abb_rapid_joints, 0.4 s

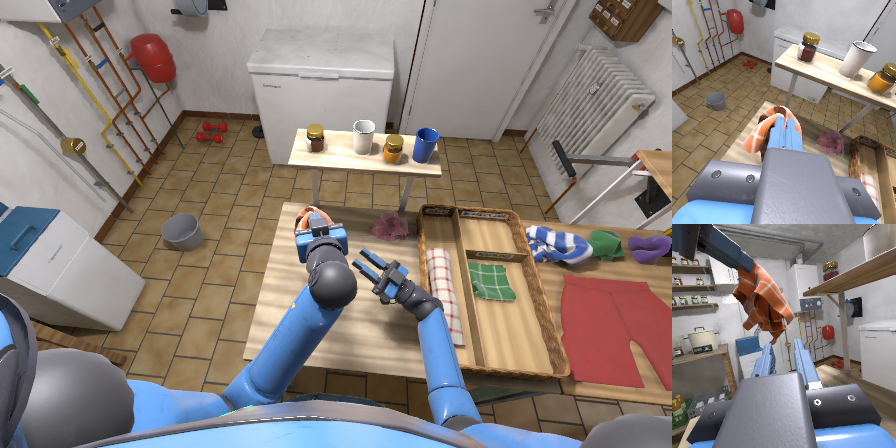R joints -1 -2 73 118 -70 -120, 491 -21 229, 45 84 31, 88 -47 2, 29. L joints -41 -2 135 -51 -87 39, 485 92 393, 86 27 -43, 30 -95 0, 3. Torso joints 801. Base. Head 6 54. Camera 103 7 917, 58 6 -81, 10 -99 0
T_ROB_R: MoveAbsJ [-1.2,-2.1,72.7,117.9,-70.4,-120.3], vmax, fine, tool0;
T_ROB_R: g_MoveTo 29.1;
T_ROB_L: MoveAbsJ [-41.0,-2.3,134.8,-50.5,-86.6,39.3], vmax, fine, tool0;
T_ROB_L: g_MoveTo 2.7;
Set_torso [801.2];
Set_base [0.0,0.0,0.0];
Set_head [5.7,54.2];

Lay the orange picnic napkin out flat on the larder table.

T_ROB_R: MoveAbsJ [-12.8,5.1,57.7,138.9,-72.9,-138.5], vmax, fine, tool0;
T_ROB_L: MoveAbsJ [-44.1,3.0,130.1,-61.5,-96.7,45.5], vmax, fine, tool0;
T_ROB_L: g_MoveTo 3.3;
Set_base [0.1,0.0,0.0];
